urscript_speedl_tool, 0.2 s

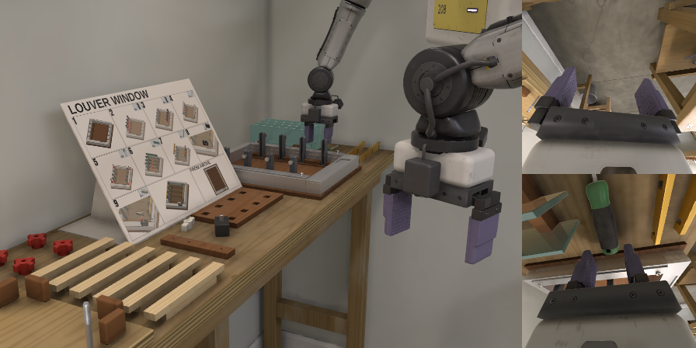R 165 389 1684, -2 100 -4, 89 0 -46, 45. L 197 255 624, 0 100 0, 66 0 -75, 94. Base. Camera 453, 0 28 96, 100 0 0

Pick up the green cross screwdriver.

speedl(in_tool([0.001, 0.000, 0.016, 0.00, 0.00, 0.00]), a=5) # right
rq_move(132) # right
speedl(in_tool([0.000, 0.000, 0.000, 0.00, 0.00, 0.00]), a=5) # left
rq_move(0) # left
set_base([0.000, 0.000, 0.00])
